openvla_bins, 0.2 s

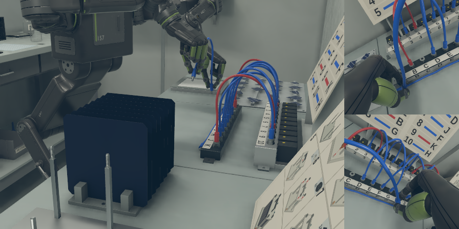R 62 -127 1063, 4 94 35, 91 11 -41, 0, tips 15 36 124, 16 57 126, 7 45 63, -10 43 56, -22 42 51. L 133 -100 1281, -7 99 10, -96 -9 26, 0, tips 16 -37 124, 17 -57 125, 7 -45 63, -10 -42 56, -22 -41 51. Base. Camera 391, 2 -95 -31

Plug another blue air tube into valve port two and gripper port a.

131 125 144 154 136 118 0 128 128 128 128 128 128 128 128 128 128 128 128 128 128 128 132 113 130 108 128 134 0 128 128 128 128 128 128 128 128 128 128 128 128 128 128 128 128 128 128
